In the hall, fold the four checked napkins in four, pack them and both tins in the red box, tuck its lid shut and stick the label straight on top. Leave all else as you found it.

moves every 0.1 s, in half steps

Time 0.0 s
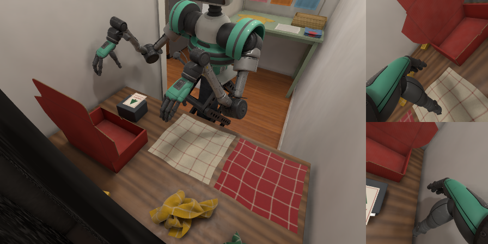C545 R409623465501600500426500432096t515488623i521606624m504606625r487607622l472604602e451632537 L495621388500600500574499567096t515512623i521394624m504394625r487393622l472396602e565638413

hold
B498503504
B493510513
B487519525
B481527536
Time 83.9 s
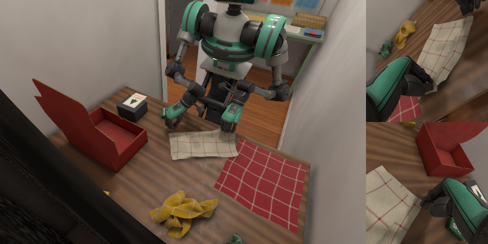C545 R495663402500600499405500470000t513551621i523545624m504554627r488551621l472553609e493634489 L555661402500600500558500581000t515462626i521449626m502451625r487453622l472451609e638646458

Rt505516492i496493497m501490495
Rt502502499i496502500m500494497
hold
Rt506517491i499491495m500489494
Rt507524486i498487493m501487493
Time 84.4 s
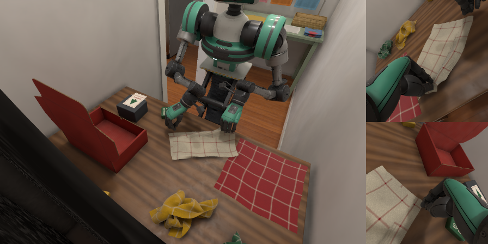C545 R495663402500600499405500470000t512551621i521546623m504554627r488551621l472553609e493634489 L555661402500600500558500581000t515462626i521449626m502451625r487453622l472451609e638646458

Rt507524486
Rt506523487i497489495
hold
hold
Rt505518490i498491495m500489494
Rt505518491i498492496m500489495
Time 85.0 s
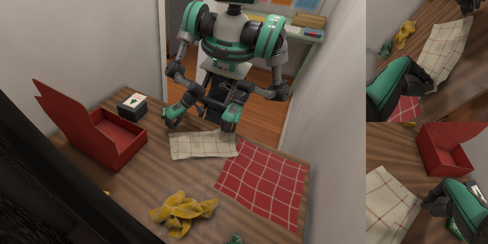C545 R495663402500600499405500470000t512552621i521544623m504554626r488551621l472553609e493634489 L555661402500600500558500581000t515462626i521449626m502451625r487453622l472451609e638646458

Rt506518490i498491495
Rt506519490m502489495
Rt506517491i499492496
Rt505519490
Rt505520489i498491495m501488494
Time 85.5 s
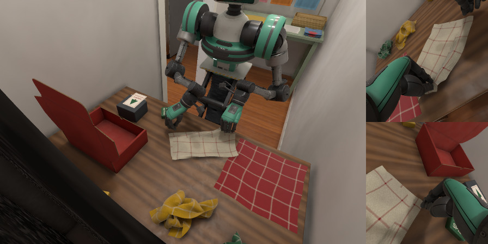C545 R495663402500600499405500470000t511552621i520545623m504555627r488551621l472553609e493634489 L555661402500600500558500581000t515462626i521449626m502451625r487453622l472451609e638646458

Rt507521489i500490495
Rt508521489
Rt509522488i500490495m500485493
Rt508521489i500490495m500486493
Rt507518490i499492496
Rt506514493i498495497m502488494
Rt506515492i498494497
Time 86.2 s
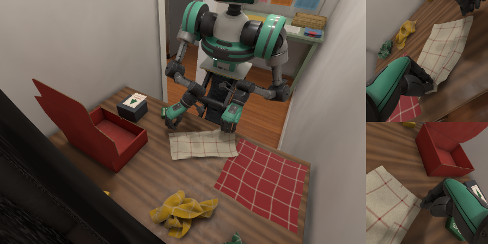C545 R495663402500600499405500470000t512553621i522544623m503555627r488551621l472553609e493634489 L555661402500600500558500581000t515462626i521449626m502451625r487453622l472451609e638646458

Rt505517491i498493497m501487494
Rt507520489i499491495m501486493
Rt507516492i499492497m502487494
Rt506513494i499495498m502489495
hold
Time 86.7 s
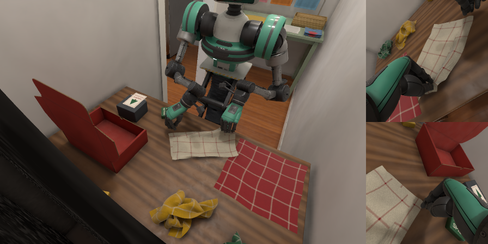C545 R495663402500600499405500470000t510552621i520545624m503556628r488551621l472553609e493634489 L555661402500600500558500581000t515462626i521449626m502451625r487453622l472451609e638646458

Rt506507497i501497498m501490495
Rt504497502i500503501m501494497
Rt504499501i499502500
Rt505502500i499501500m501494497
Rt505499500i500501500
hold
R502502499t504496502i501507502m501498498r500503501l500503500 L497500499
R502506499500502500500t504485503i501514503m500508500r499512501l499511501 L493502500
R503510498t505479503i501521503m500518501r500516501l500517500 L490502500
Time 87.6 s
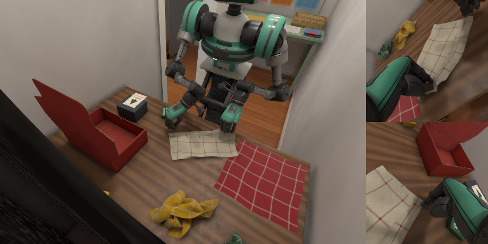C545 R495664401500600499404500471000t511549622i521547625m503557627r487555622l472557610e493634489 L554662402500600500558500581000t515462626i521449626m502451625r487453622l472451609e637647458

R502510499501502502500t504473503i501524501m500513499r500517500l501516500 L492502498
R502510499501502502500t502482501i500517499m501510498 L492502498m503510495
R502508499498504501500m501504498l501506499 L490502500
R503510498i499503499 L490502500
R503510498500502500500 L490502500
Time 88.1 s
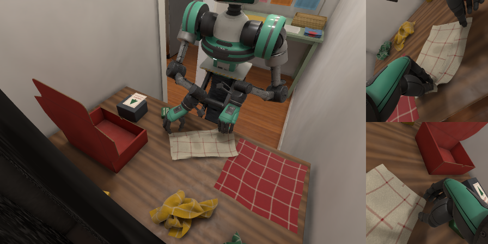C545 R496666401499600499404499473035t515522625i521572626m504572625r487572622l473575609e494635488 L552662401500600500558500581000t515462626i521449626m502452626r487453622l472451609e635647457

R502506499
L497500499
hold
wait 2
R500506500
R500512500
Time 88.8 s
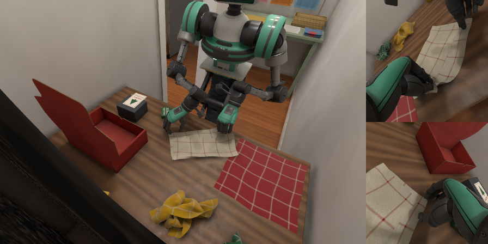C545 R496668401499600500404499473036t515521625i521572625m504573625r487572622l473575609e495635488 L551663401500600500558500581000t515462626i521449626m502452626r487453622l472451609e635647457

R500516500
R500514500
R501514502
R501514502
hold
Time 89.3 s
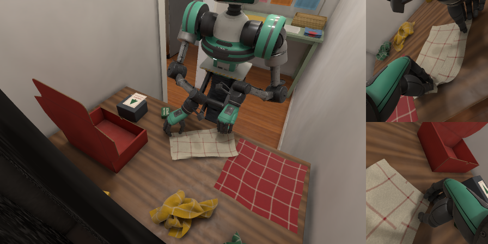C545 R496671401499600499404499473036t515522624i521572625m504573625r487572622l473575609e495636489 L551663401500600500558500581000t515462626i521449626m502452626r487453622l472451609e635647457

R500506500
hold
hold
Rt501499500
Rt501504500i500498500m500497500r500496500l500496500
Rt501505500i500496500m500495500r500494500l500495500
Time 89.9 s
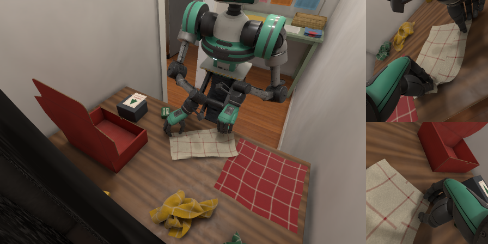C545 R496671401500600499404499473034t514522624i521571625m504571625r487570622l473573609e495636489 L551663401500600500558500581000t515462626i521449626m502452626r487453622l472451609e635647457

Rm500495500r500494500l500495500
Rt500505500i500496500m500495500r500494499l500495500
Ri500496500m500495500r500494499l500495500
Rt500505500i500496500m500495500r500494500l500495500
Rt500505500i500496500m500495500l500496500
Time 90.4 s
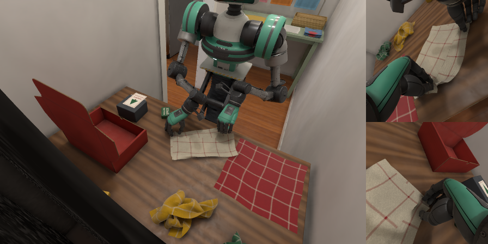C545 R497671401500600499404499473021t514527625i521564625m504563625r487560622l473565609e496636489 L551663401500600500558500581000t515462626i521449626m502452626r487453622l472451609e635647457

Rt501505500i500496500m500495500r500495500l500496500
Rt501506500i500496500m500495500r500494500l500496500
Rt501506500i500496500m500495500r500495500l500496500
Rt500506500i500496501m500495500r500495500l500496500
Rt500506500i500496501m500495500r500494500l500496500
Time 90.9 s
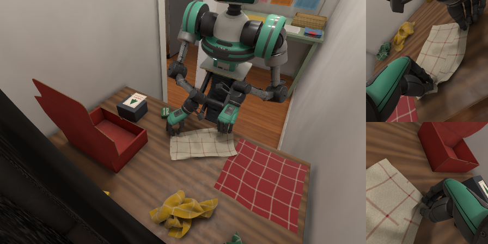C545 R497671401500600499404499473008t515534625i521558626m504555626r487553622l472558609e496636489 L551663401500600500558500581000t515462626i521449626m502452626r487453622l472451609e635647457

Rt500507500i500494500m500494500r500494500l500496500
Rt500507499i500492499m500494499r500495500l500496500
Rt500508499i500493499m500494499l500496500
Rt500506500i500494499l500496500
Rt501507498i500497499m500498499l500495500
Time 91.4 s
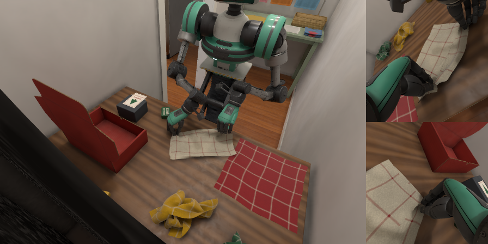C545 R496671400499600499404499473000t514537626i521552626m504550627r487547622l472552609e496636489 L551663401500600500558500581000t515462626i521449626m502452626r487453622l472451609e635647457

Rt501512496i500494498m500496498
Rt502517494i499492497m500494497
hold
hold
Rt502517495
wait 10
R498498504 L499496498
R498488504501498502500 L499492498498500501500
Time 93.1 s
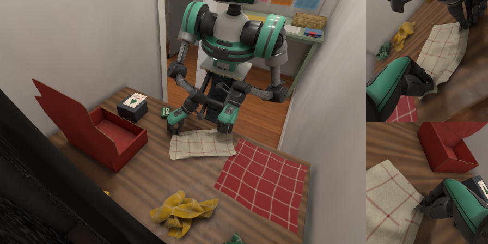C545 R496670401499600500404499473000t514537626i521550625m503550626r487547622l472549609e495636489 L551662401500600499558500581000t515462626i521449626m502452626r487453622l472451609e635647457

R497480502499496503500 L498490501
R497474499499496503500 L498490501498500501500
R497474499500496500500 L498488501
R497474499500496500500 L500490500498500501500
R496476501500496500500 L500490500
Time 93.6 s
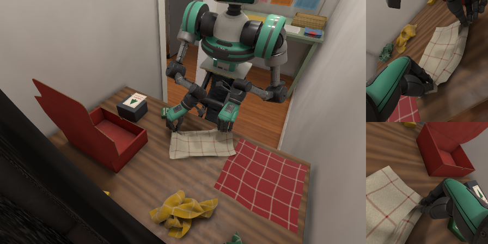C545 R496664401498600499405498469000t514537626i521550625m503550626r487547622l472549609e494635489 L550660401499600498558502581000t515462626i521449626m502452626r487453622l472451609e634647456

R497476499498496501500 L500490500
R498476501499496503500 L497488499498500501500
R498476501501496502500 L497490499
R497476499500496500500 L500490500
R496474501500496500500 L500488500498500501500
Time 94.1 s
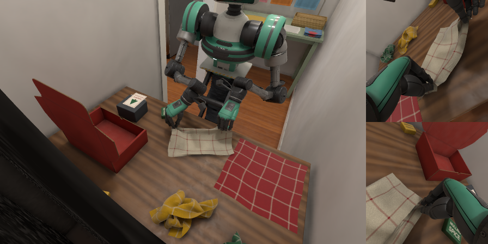C545 R495658401497600499406497466000t514537626i521550625m503550626r487547622l472549609e492634488 L550657401499600497558503581000t515462626i521449626m502452626r487453622l472451609e633647456

R496464501498490504500e480490499 L497472499497500502500
R494452499497484507500 L494456499495500503500
R491446501497482507500 L493446500493502505500
R491446501497480507500 L494446499493502505500
R490446500496480508500 L494446499493500505500
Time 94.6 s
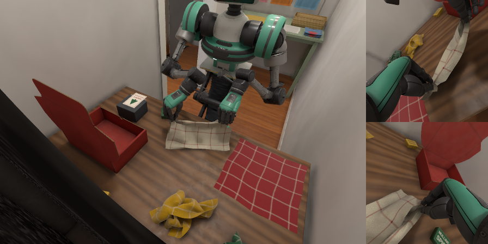C545 R493645401492600495413490452000t514537626i521550625m503550626r487547622l472549609e486631488 L549645400495600492559510580000t515462626i521449626m502451626r487453622l472451609e631647452

R492446498496482508500 L494446499493500505500
R493448500497482507500 L493448500493502505500
R493446500496480505500 L493448500495502506500
R493448500495480506500 L494446499495500506500
R491446501495482506500 L494446499493500505500
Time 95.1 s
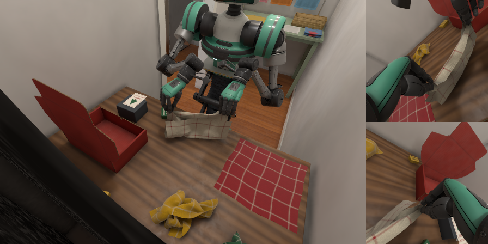C545 R490631400487599489423483438000t514537626i521550625m503550626r487547622l472549609e481627488 L547631400490599486558517579000t515462626i521449626m502451626r487453622l472451609e625646446

R491446501495482506500e474480501 L493446497493502505500
R491450501496482505500 L493452497495502503500
R494470499498488504500 L497470499497500502500
L498488501
R500498500
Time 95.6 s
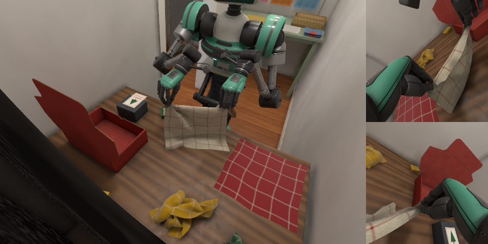C545 R489623400485598485430479431000t514537626i521550625m503550626r487547622l472549609e477624489 L546623399488598483558521578000t515462626i521449626m502451626r487453622l472451609e620644440

hold
hold
hold
hold
hold
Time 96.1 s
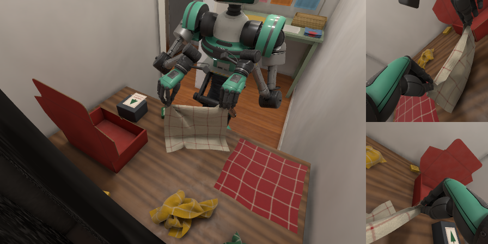C545 R489623400485598485430479432000t514537626i521550625m503550626r487547622l472549609e477624489 L546623399488598483558521578000t515462626i521449626m502451626r487453622l472451609e620644440

hold
hold
hold
hold
hold
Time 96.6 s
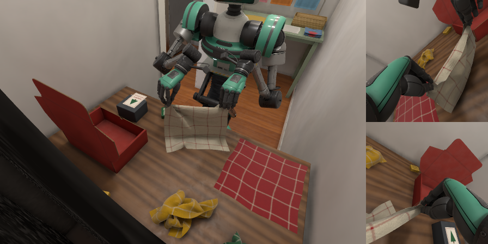C545 R489623400485598485430479432000t514537626i521550626m503550626r487547622l472549609e477624489 L546623399488598483558521578000t515462626i521449626m502451626r487453622l472451609e620644440

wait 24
R501492502e508500502 L500492500e505492497
R501478502e521496502 L501478502e504478499
R501462502498500501500e529482504 L501462502498500501500e505462504
R501452502e532472505 L501450502e501454504
R501444502e532466500 L501444502e494450499
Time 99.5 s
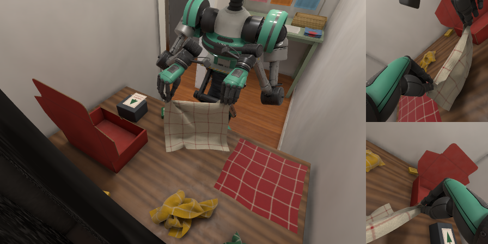C545 R489615400485598485430478432000t514537626i521550626m503550626r487547622l472549609e482621489 L546615399487598482558522578000t515462626i521449626m502451626r487453622l472451609e620637440

R500450500e527464501 L500450500e496452501
R500458500e522464504 L499458498e502454506
R500462500e519464506 L500462500e506456508
R500462500e519464506 L501462502e505456507
R500460500e519464504 L501460502e503456505
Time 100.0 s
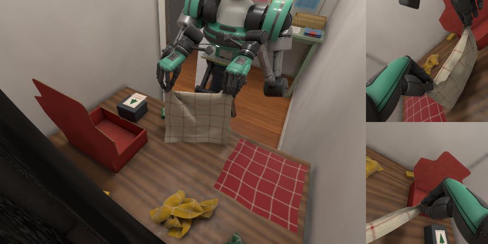C545 R489603400485598485430478432000t514537626i521550626m503550626r487547622l472549609e488611490 L546603399487598482558522578000t515462626i521449626m502451626r487453622l472451609e620625441

R500462500e521464505 L500462500e503456508
R500462500e522464504 L499460498e502456506
R500462500e525466505 L499460498e502456506
R500468500e526470506 L500468500e507458510
R500482500e527480508 L500482500e511468512
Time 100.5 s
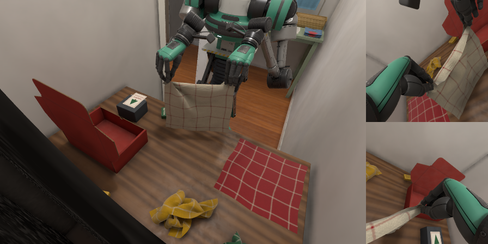C545 R489593400485598485430478432000t514537626i521550626m503550626r487547622l472549609e494602491 L546593399487598482558522578000t515462626i521449626m502451626r487453622l472451609e621614443

Re521494505 L500494500502500499500e506486508
R500502500502500499500 L500500500
hold
hold
hold
